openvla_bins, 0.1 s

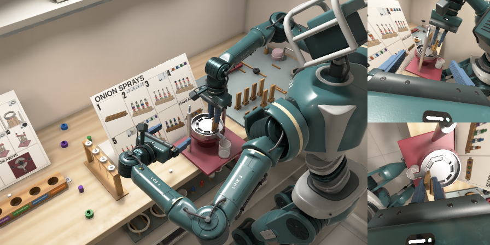R 108 -19 1354, 1 73 69, -66 -51 55, 19. L -35 39 1236, 58 -39 72, 81 37 -45, 109. Base. Camera 1057, -3 -74 -67

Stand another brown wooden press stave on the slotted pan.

131 121 124 128 128 128 51 128 128 128 128 128 128 252 128 128 128
